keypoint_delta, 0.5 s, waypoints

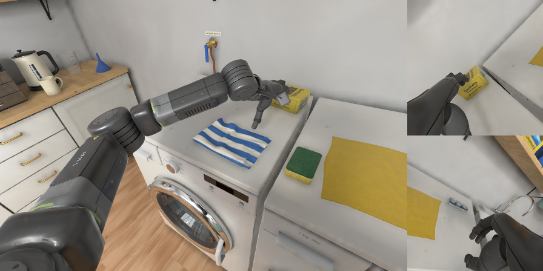R 402 240 18, 24 96 16, 79 -29 54, 28, tips 15 25 124, 24 68 125, 6 68 125, -10 40 66, -21 39 59. L 178 348 522, 16 96 24, -71 28 -65, 96, tips 15 35 108, 21 -128 109, 4 -129 109, -12 -128 106, -30 -120 89. Head 36 32. Camera 425, -6 63 77, 100 10 0

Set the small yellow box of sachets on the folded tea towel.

R500500500497502498504499503t500500500m500500500r500500499l500500500 L582450565515500561499455551t500484512i500517511m500516511r500517512l502511510 E500500
